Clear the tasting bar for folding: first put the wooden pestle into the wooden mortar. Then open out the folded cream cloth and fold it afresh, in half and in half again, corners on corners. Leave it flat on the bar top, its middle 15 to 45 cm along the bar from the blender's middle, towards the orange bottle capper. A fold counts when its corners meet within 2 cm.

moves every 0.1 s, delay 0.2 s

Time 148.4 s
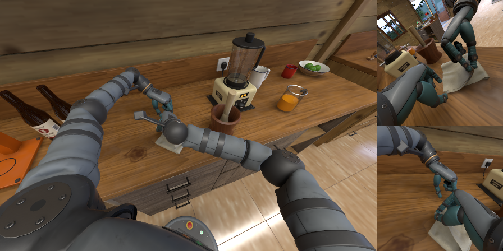C550 R466601340449585515514491599000t515538626i517553626m506545563r490543556l478542551e549566280 L469609361514597481403518519018t515477625i515429625m506457574r490460566l478461559e428561314

R502488508500497501500
hold
hold
hold
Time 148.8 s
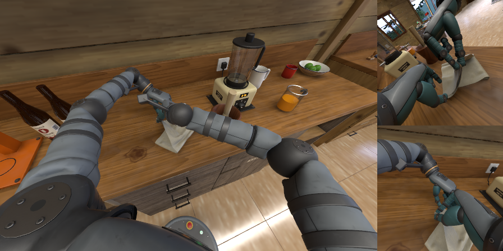C550 R466596344448584512509491599000t515538626i517553626m506545563r490543556l478542551e549560281 L469609361514597481403518519018t515477625i515429625m506457574r490460566l478461559e428561314

hold
hold
hold
R501500497
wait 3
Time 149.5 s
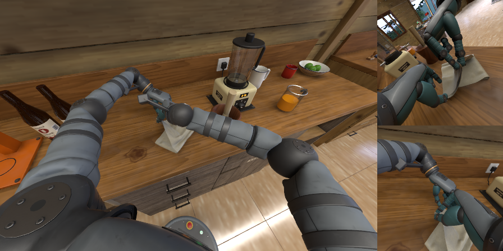C550 R466596344448584512509491599000t515538626i517553626m506545563r490543556l478542551e549560281 L469609361514597481403518519018t515477625i515429625m506457574r490460566l478461559e428561314

L497502496498495499500t500502500i500499500e497499499
L493505495495489498500
L491506495494486497500
L491507495494486497500
L493508496494486497500
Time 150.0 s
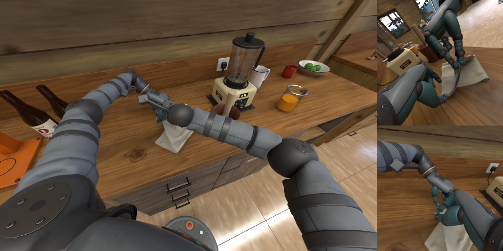C550 R466596344448584512509491599000t515538626i517553626m506545563r490543556l478542551e549560281 L467611360518596478402520508020t515478625i515428625m506457574r490460566l478461559e423562312

L495508496494486497500
L497509496494486497500
L498509496495488497500
L499505497497493498500
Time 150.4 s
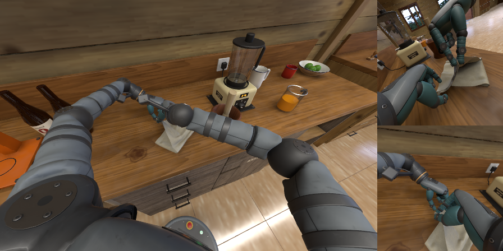C550 R466596344448584512509491599000t515538626i517553626m506545563r490543556l478542551e549560281 L465614359528592474404525485021t515478625i515428625m506457574r490460566l478461559e417564307

hold
L501499498
hold
L501499497t500496500i500503500
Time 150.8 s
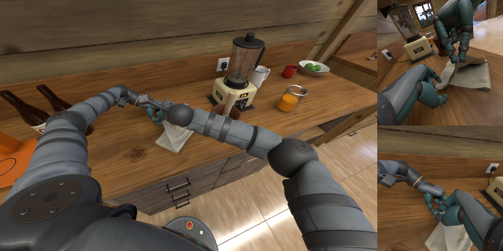C550 R466596344448584512509491599000t515538626i517553626m506545563r490543556l478542551e550560281 L464616359533591473407526475021t515478625i515428625m506457574r490460566l478461559e416565306

L504500496t500494500i500505500
L508501495i500505500
L510501495i500502500
L510500497t501493499i501507499m500500499r500500499l501500499
L510500499t500498499i500502499m500499500r501500500l501500500
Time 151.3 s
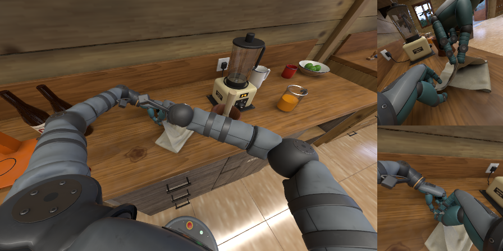C550 R466596344448584512509491599000t515538626i517553626m506545563r490543556l478542551e550560281 L466617358532591473407526476013t515473625i515432625m506457574r490460566l478461559e415565306

L510499502t500495499i500506499m500500499r500500499l500500499
L508498504t499503501i499498501m500500501r500500501l500500501
L506498504t500503501
L503498502
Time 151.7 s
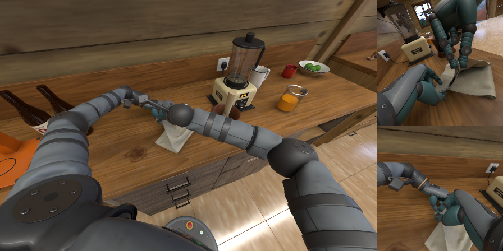C550 R466596344448584512509491599000t515538626i517553626m506545563r490543556l478542551e549560281 L470617359532591473407526476007t515469624i515437625m506457573r490460566l479461559e418566307

hold
R500499498 L501499498
hold
hold
